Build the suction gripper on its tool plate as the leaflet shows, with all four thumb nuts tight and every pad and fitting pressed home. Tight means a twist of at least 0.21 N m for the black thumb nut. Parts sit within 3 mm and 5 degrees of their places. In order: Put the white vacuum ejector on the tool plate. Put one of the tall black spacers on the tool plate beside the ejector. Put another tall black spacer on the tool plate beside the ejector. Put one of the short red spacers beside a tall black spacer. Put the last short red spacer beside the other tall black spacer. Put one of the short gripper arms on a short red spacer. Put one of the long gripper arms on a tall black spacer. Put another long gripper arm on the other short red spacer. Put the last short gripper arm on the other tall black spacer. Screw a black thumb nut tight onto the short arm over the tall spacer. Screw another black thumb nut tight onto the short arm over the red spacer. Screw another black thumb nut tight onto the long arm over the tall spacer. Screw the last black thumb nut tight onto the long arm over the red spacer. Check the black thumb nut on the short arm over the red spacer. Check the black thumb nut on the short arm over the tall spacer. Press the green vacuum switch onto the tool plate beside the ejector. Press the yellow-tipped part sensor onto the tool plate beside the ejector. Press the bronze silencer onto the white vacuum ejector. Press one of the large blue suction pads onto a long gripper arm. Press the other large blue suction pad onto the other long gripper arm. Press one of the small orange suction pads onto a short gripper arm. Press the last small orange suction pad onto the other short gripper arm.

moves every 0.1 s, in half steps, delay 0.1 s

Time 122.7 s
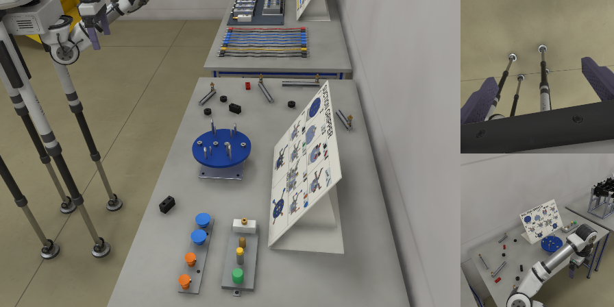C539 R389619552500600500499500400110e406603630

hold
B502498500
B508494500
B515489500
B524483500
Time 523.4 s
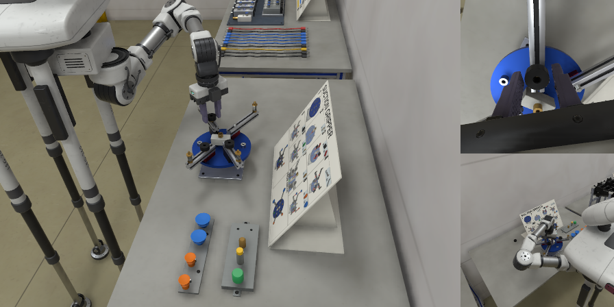C539 R477669506500600500582500557038e448613592

hold
hold
R500500500500500500504
R500500500500500500493
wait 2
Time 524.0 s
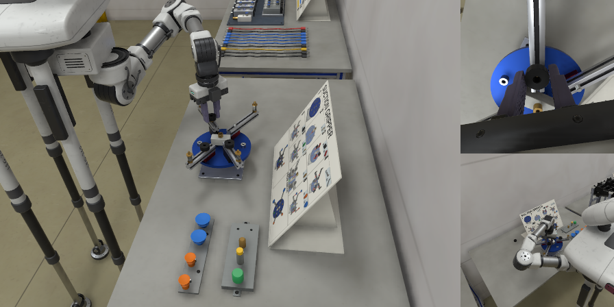C539 R477669506500600500582500557030e448613592

R500500500500500500504
R500500500500500500504
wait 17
R500500500500518500500
R500500500500550500500
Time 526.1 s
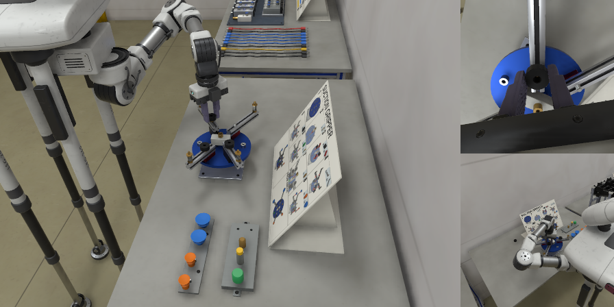C539 R477669506500600500582500557028e448613592

R500500500500574500500
R500500500500582500500
R500500500500584500500
R500500500500584500500
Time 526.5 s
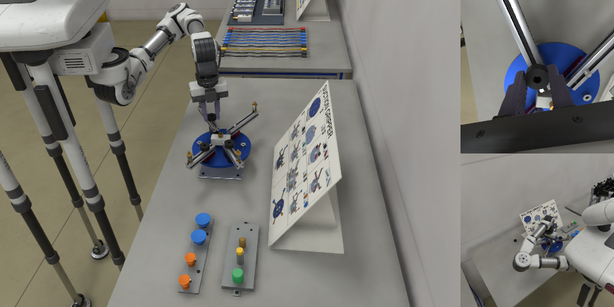C539 R477669506500600500599500516028e451619592

R500500500500584502500
R500500500500584502500
R500500500500584500500
R500500500500582500500
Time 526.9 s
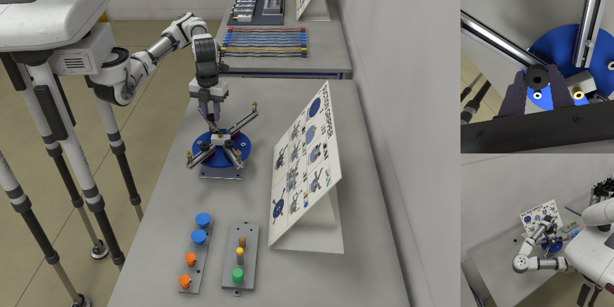C539 R477669507500600501587500450028e455630592

R500500500500582500500
R500500500500584500500
R500500500500584500500
R500500500500584500500
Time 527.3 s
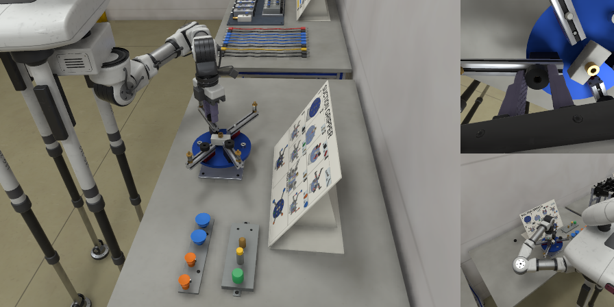C539 R477669507500600501551500414028e458635591

R500500500500584500500
R500500500500584502500
R500500500500582500500
R500500500500582500500
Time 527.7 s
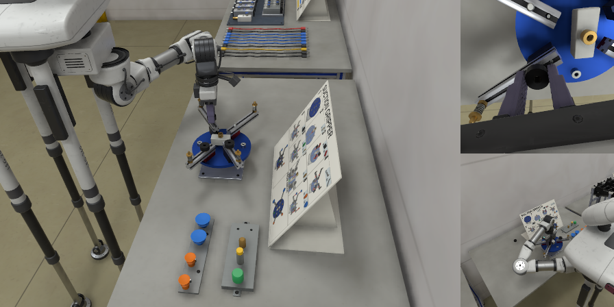C539 R477669506500600500493500400028e460643589

R500500500500584500500
R500500500500584500500
R500500500500584500500
R500500500500566500500
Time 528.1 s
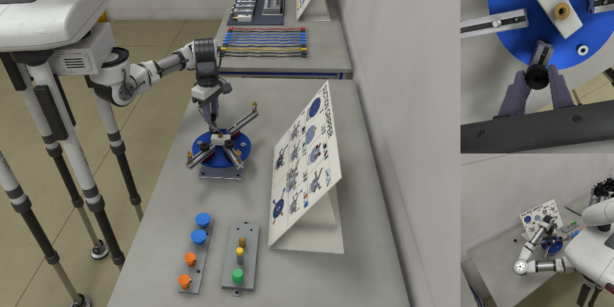C539 R477669506500600500433500426028e464651586

R500500500500534500500
hold
hold
R500500500500500500516
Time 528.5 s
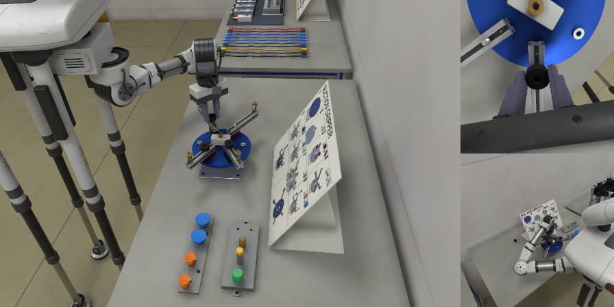C539 R477669506500600500418500443028e464652585

hold
hold
hold
hold
hold
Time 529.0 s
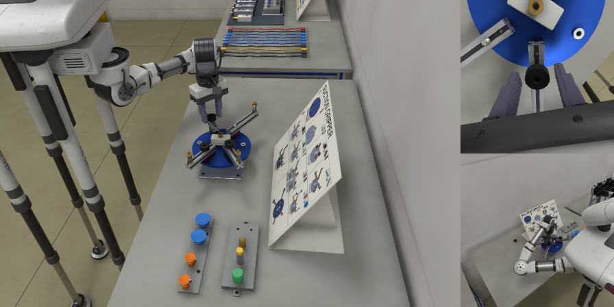C539 R477669506500600500418500443044e464652585

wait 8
R500500500500486500500
R500500500500462500500
R500500500500442500500
R500500500500436500500
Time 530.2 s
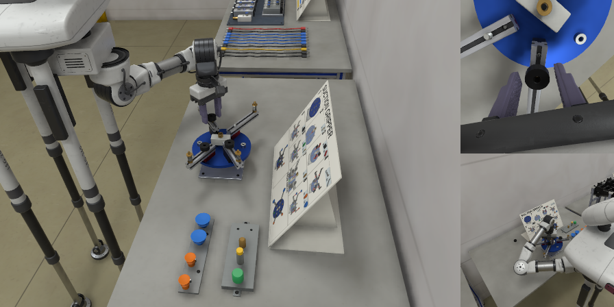C539 R477669506500600500429500430044e464651586

R500500500500436500500
R500500500500436500500
R500500500500434500500
R500500500500434500500
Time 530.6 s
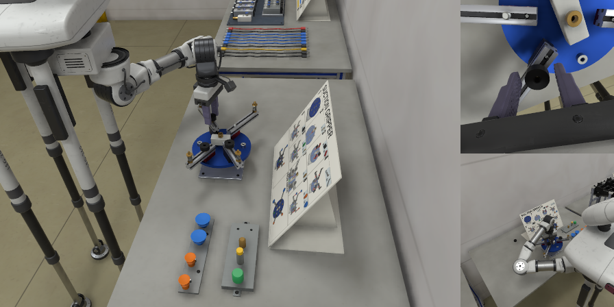C539 R477669506500600500468501405044e462646588

R500500500500436500500
R500500500500436500500
R498498500500436500500
R498498500500436500500
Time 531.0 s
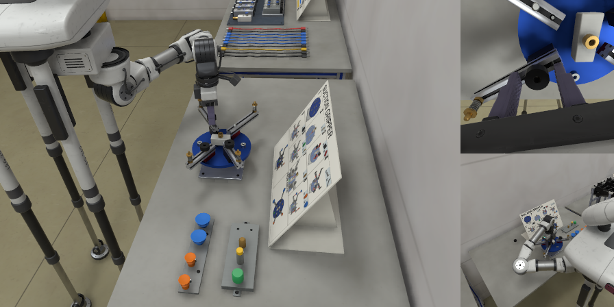C539 R477670506500600501514501401044e460641590

R500500500500436500500
R502500500498436500500
R500500500500436500500
R500500502500434500500
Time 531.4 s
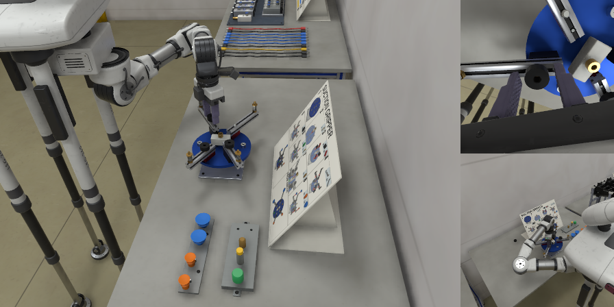C539 R477669506500600501561501421044e457634591

R500500500500434500500
R500500500500436500500
R500500500500436500500
R500500500500436500500
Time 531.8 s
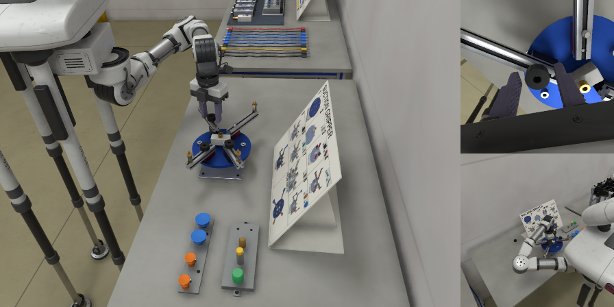C539 R477669507499600501588501452044e455629592

R500500500500436498500
R500500500500436498500
R500500500500436500500
R500500500500436500500
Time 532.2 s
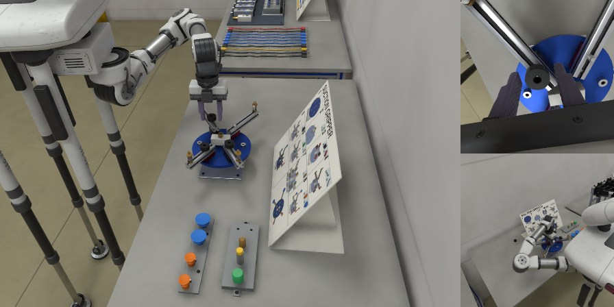C539 R477669506500600501600500502044e452621592

R500500500500434500500
R500498500500434500500
R500498500500436500500
R500500500500450500500
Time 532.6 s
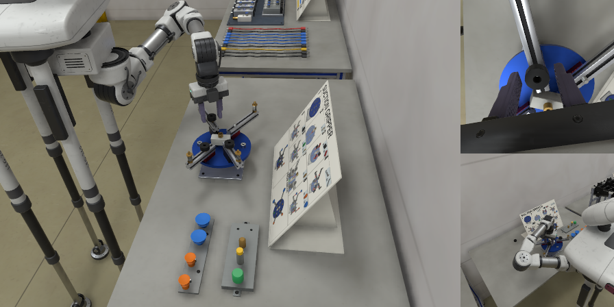C539 R477669506499600501588500547044e449614592

R500502500498474500500
hold
hold
hold
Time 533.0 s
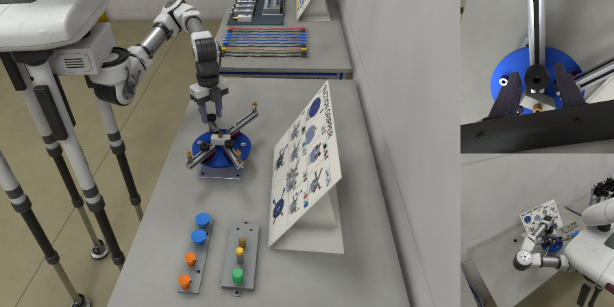C539 R477670506499600500582501557044e448613592

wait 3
R500498500500500500493
hold
R500500500
R500502500500500500504
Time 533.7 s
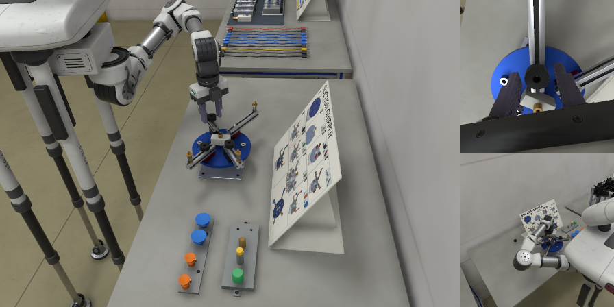C539 R477669506499600500582501557044e448613592

hold
R500500500500500500493
hold
hold
R500500500500500500504
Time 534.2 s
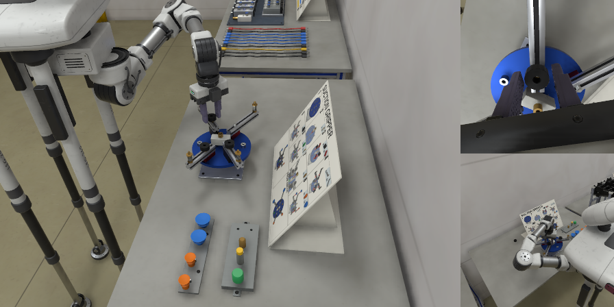C539 R477669506499600500582501557033e448613592

R500500500500500500493
hold
R500500500500500500493
R500500500502500500493
hold
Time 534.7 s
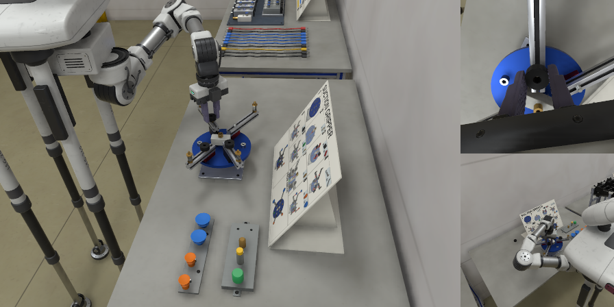C539 R477669506499600500582501557028e448613592

hold
hold
hold
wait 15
R500500500500518498500
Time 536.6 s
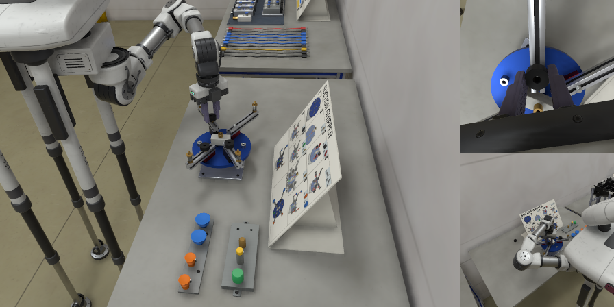C539 R477669506499600500582501557028e448613592

R500500500500550498500
R500500500500574500500
R500500500500582500500
R500500500500584500500
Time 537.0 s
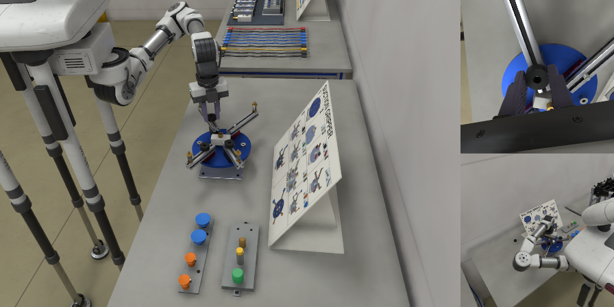C539 R477669506500600501597500523028e450617592

R500500500500584500500
R500500500500584500500
R500500500500584502500
R500500500500584502500
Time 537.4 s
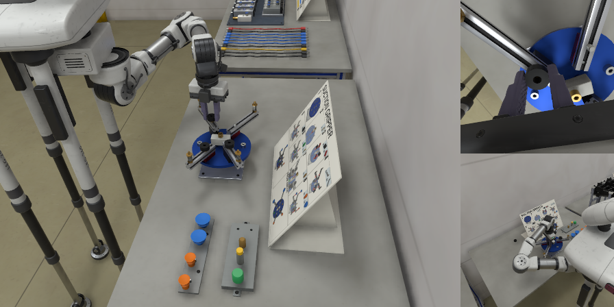C539 R477669507500600501590500457028e454628592

R500500500500582500500
R500500500500582500500
R500500500500584500500
R500500500500584500500
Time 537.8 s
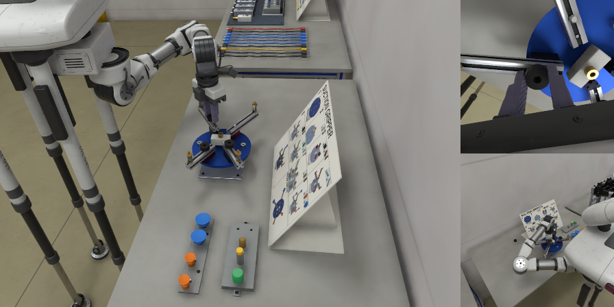C539 R477670507500600501551500414028e458635591

R500500500500584500500
R500500500500584500500
R500500500500584500500
R500500500500582500500
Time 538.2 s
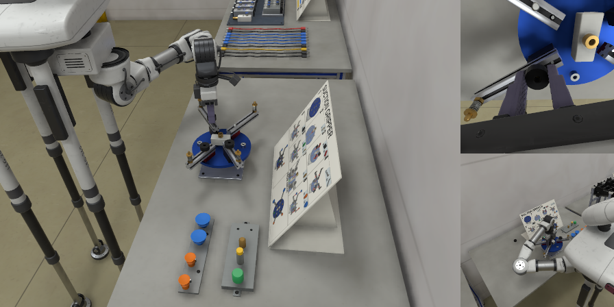C539 R477670506501600500500500400028e460641590

R500500500500582500500
R500500500500584500500
R500500500500584500500
R500500500500584500500
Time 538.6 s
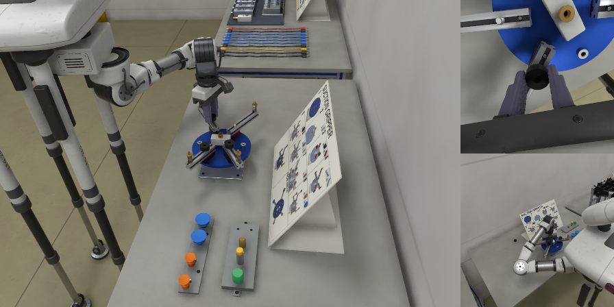C539 R477670506501600500438500421028e463649587

R500500500500566500500
R500500500500534500500
hold
hold
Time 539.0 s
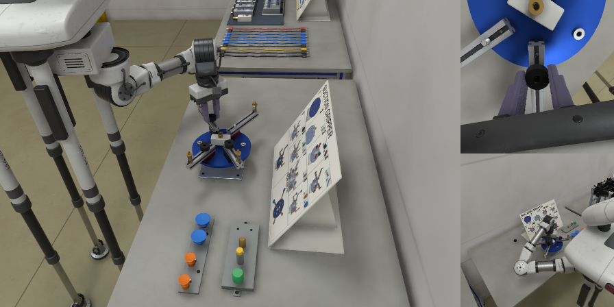C539 R477670506501600500418501443028e464652586

R500500500500500500516
hold
hold
hold
hold
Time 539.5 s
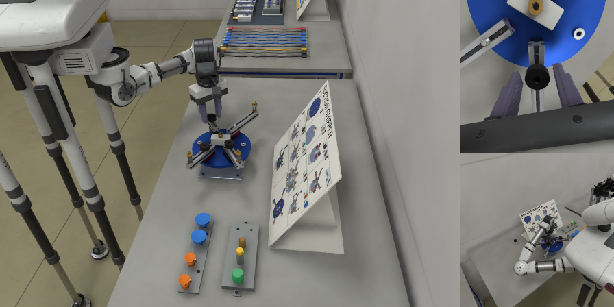C539 R477670506501600500418501443044e464652586

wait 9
R500500500500486500500
R500500500500462500500
R500500500500442500500
R500500500500436500500
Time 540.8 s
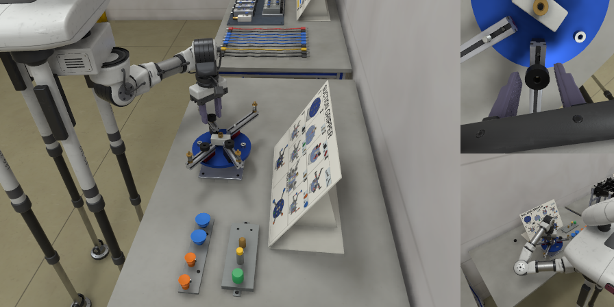C539 R477670506501600500425500434044e463651586

R500500500500436500500
R500500500500436500500
R500500500500434500500
R500500502500434500500
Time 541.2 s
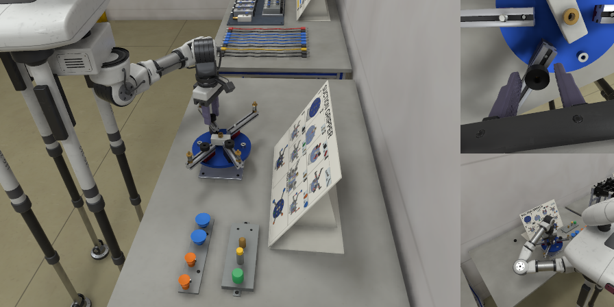C539 R477670506501600500462501407044e462646588

R500500502500436500500
R498500500500436500500
R498500500500436500500
R500498500500436500500
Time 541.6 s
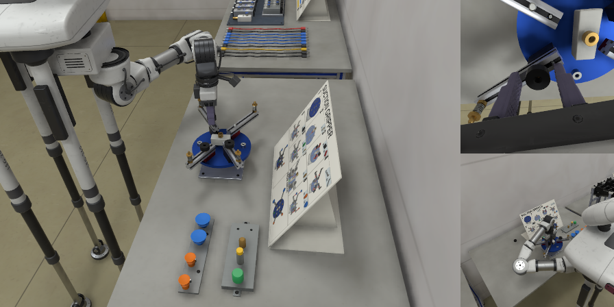C539 R477670507501600501508501400044e460641590

R500498500500436500500
R500500498498436500500
R500500500500436500500
R500500500500434500500
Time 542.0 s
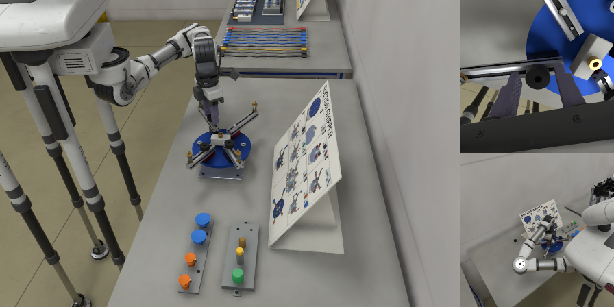C539 R477670507500600501552501414044e458635591

R500500500500434500500
R500500500500436500500
R500500500500436500500
R500500500500436500500
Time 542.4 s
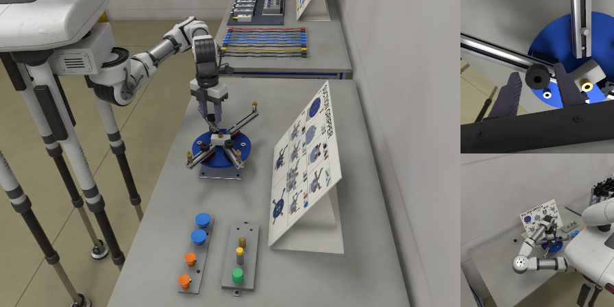C539 R477670507500600501585501447044e455629592

R500500500500436498500
R500500500500436500500
R500500500500436500500
R500500500500436500500
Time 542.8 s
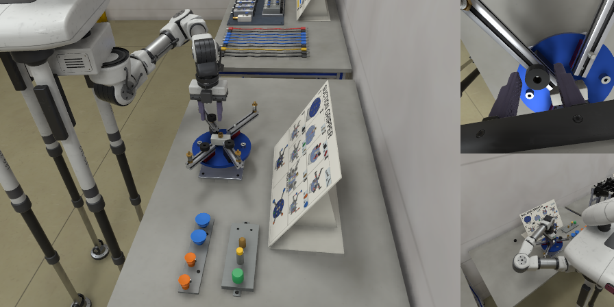C539 R477670507499600501600501491044e453623592

R500500500500436500500
R500500500500434500500
R500500500500434500500
R500500500500450498500
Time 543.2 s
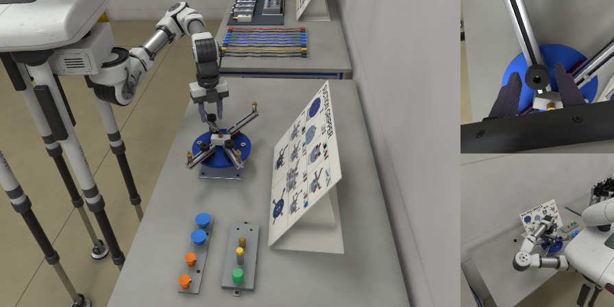C539 R477670506499600501593501536044e450616592

R500498500500474498500
hold
hold
hold
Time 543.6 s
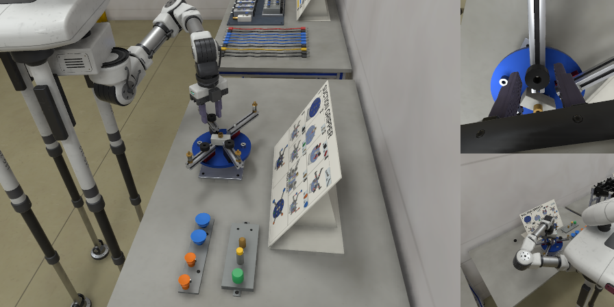C539 R477669507499600501582500557044e448613592

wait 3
R500500500500500500493
hold
hold
R500500500500500500493
hold
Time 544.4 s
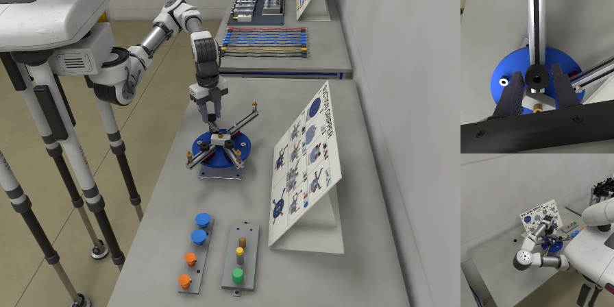C539 R477669506499600501582500557037e448613592

R500500500500500500493
hold
R500500500500500500493
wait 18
R500500500500518500500
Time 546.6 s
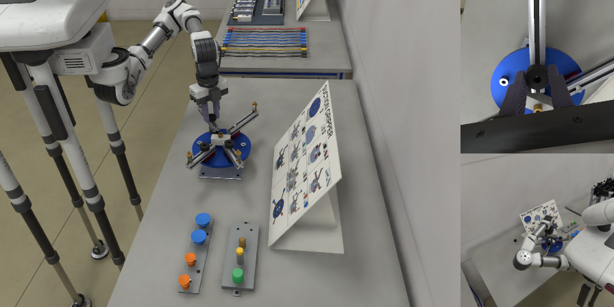C539 R477669506499600501582500557028e448613592

R500500500500550500500
R500500500500574500500
R500500500500584502500
R500500500500584502500
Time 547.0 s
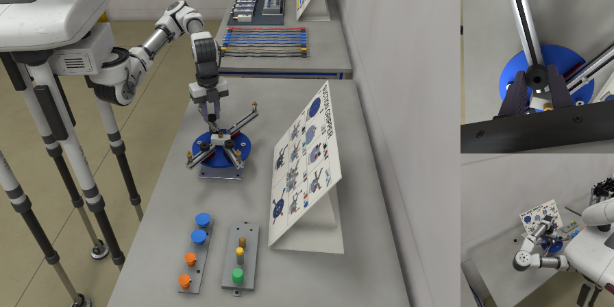C539 R477669507500600501595500530028e450617592

R500500500500584500500
R500500500500584500500
R500500500500584500500
R500500500500582500500
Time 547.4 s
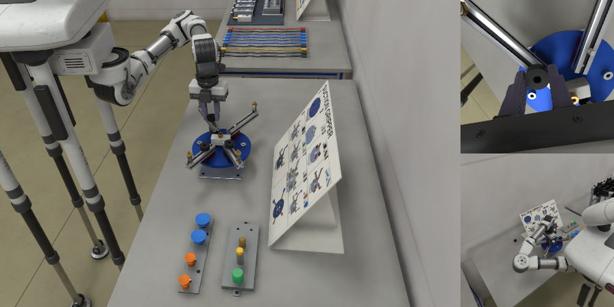C539 R477670507500600501596500471027e454626592

R500500500500582502500
R500500500500584502500
R500502500500584500500
R500502500500584500500
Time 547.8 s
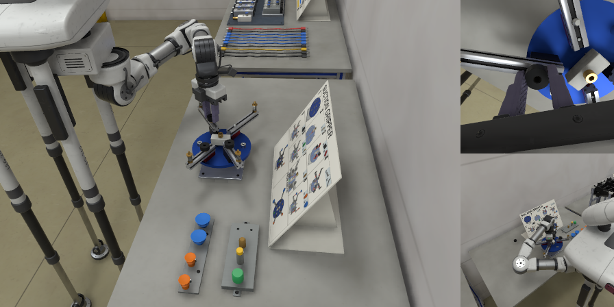C539 R477670507500600501563501422027e457633591

R500500500500584500500
R500500500500584500500
R500500500500582500500
R500500500500582500500
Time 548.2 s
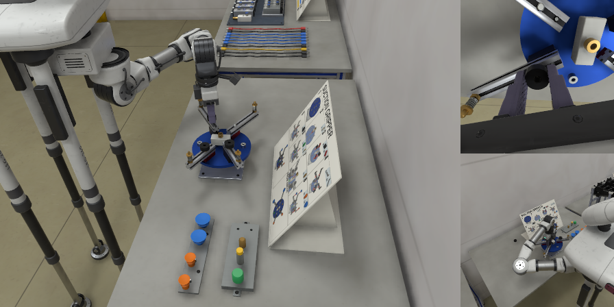C539 R477670506501600500500500400027e460643589

R500500500500584500500
R500500500500584500500
R500500500500584500500
R500500500500584500500
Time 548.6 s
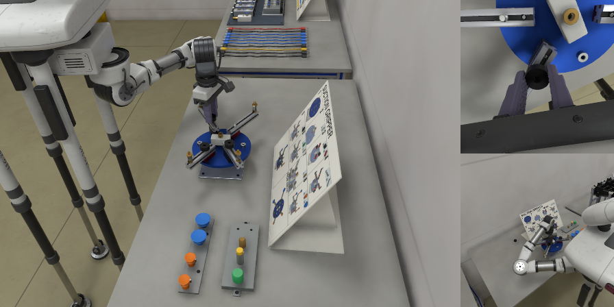C539 R477670506501600500444500417027e463649587

R500500500500566500500
R500500500500534500500
hold
hold
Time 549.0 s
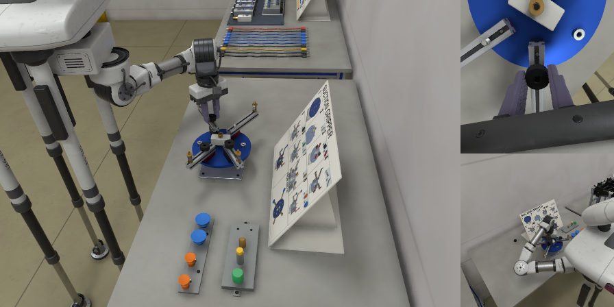C539 R477670506501600499418500443027e464652586

R500500500500500500516
hold
hold
hold
hold
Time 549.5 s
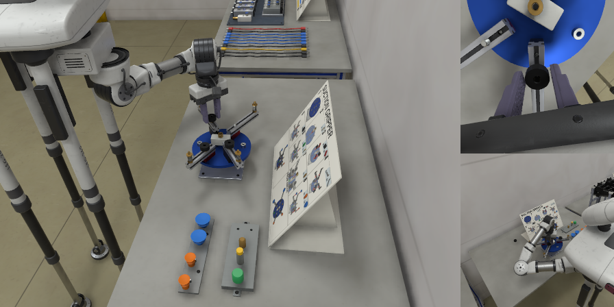C539 R477670506501600499417500444043e464652586

hold
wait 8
R500500500500486500500
R500500500500462500500
R500500500500442500500
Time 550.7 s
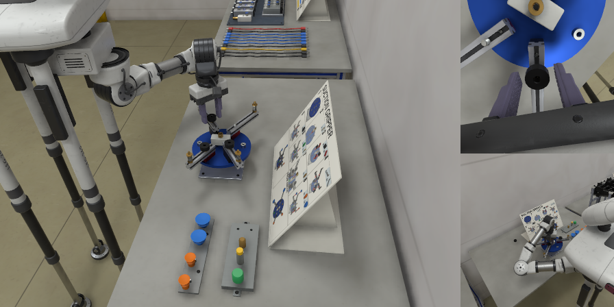C539 R477670506501600499419500441043e464652586

R500500500500436500500
R500500500500436500500
R500500502500436500500
R500500500500434500500
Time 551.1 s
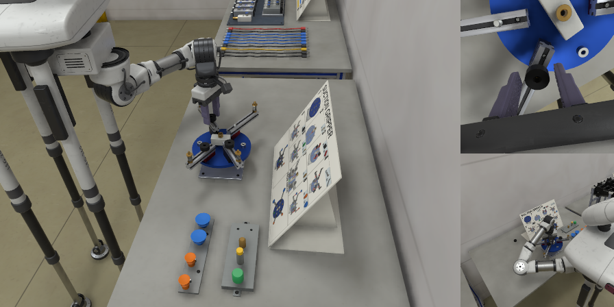C539 R477670506501600500457501410043e462646588

R498500500500434500500
R498500500500436500500
R500500500500436500500
R502500500500436500500
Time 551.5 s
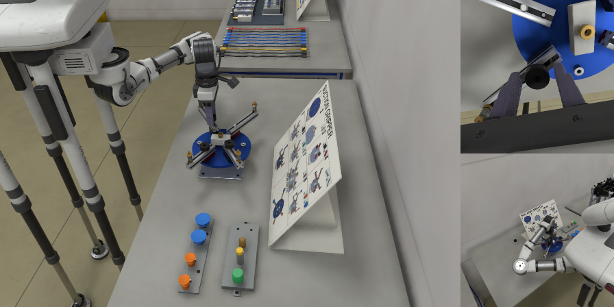C539 R477670507501600501496501400043e460642589

R500498500500436500500
R500498500498436500500
R500500500498436500500
R500500500500434500500
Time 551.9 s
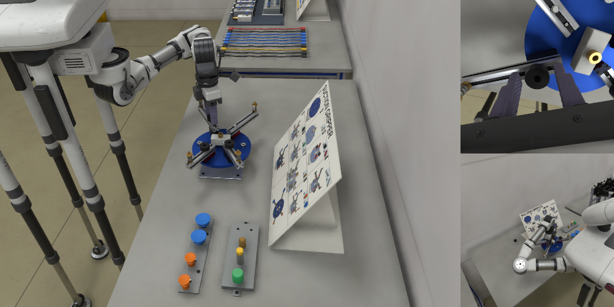C539 R477670507501600501541501409043e458637591

R500500500500434500500
R500500500500436500500
R500500500500436500500
R500500500500436500500
